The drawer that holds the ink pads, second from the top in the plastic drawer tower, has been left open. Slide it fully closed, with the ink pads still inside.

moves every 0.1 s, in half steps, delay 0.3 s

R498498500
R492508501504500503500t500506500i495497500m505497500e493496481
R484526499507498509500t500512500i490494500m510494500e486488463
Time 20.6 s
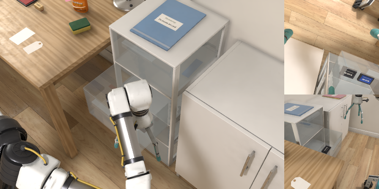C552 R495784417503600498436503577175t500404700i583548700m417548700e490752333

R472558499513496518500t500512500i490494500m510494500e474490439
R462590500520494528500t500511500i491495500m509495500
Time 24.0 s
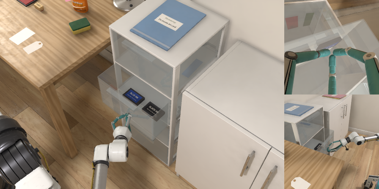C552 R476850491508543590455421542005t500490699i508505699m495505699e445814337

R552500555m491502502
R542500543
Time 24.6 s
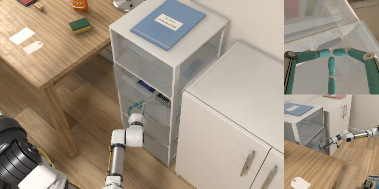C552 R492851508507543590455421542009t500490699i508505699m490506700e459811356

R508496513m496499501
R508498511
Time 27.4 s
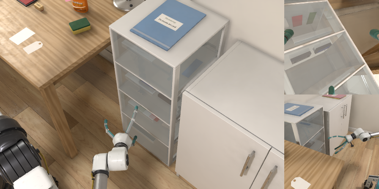C552 R475843476508543590455421542175t500404700i583548700m416548700e448806323

hold
R496496499
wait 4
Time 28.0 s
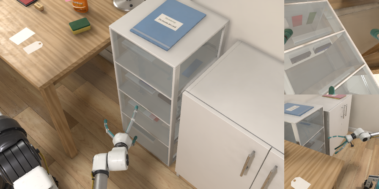C552 R475843476508543590455421542175t500403700i583548700m417548700e448806323

hold
hold
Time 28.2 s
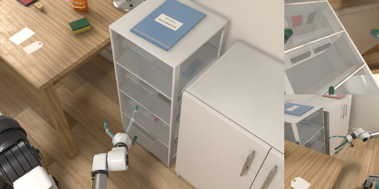C552 R475843476508543590455421542175t500403700i583548700m417548700e448806323

hold
hold
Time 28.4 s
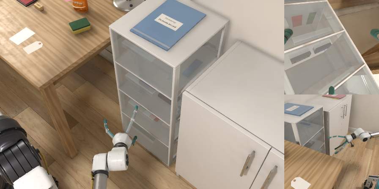C552 R475843476508543590455421542175t500403700i583548700m417548700e448806323

hold
hold
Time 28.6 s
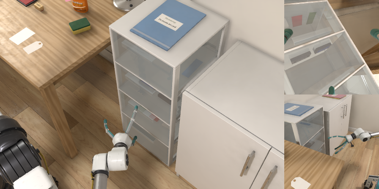C552 R475843476508543590455421542175t500403700i583548700m417548700e448806323

hold
hold
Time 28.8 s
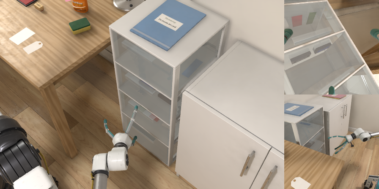C552 R475843476508543590455421542175t500403700i583548700m417548700e448806323

done
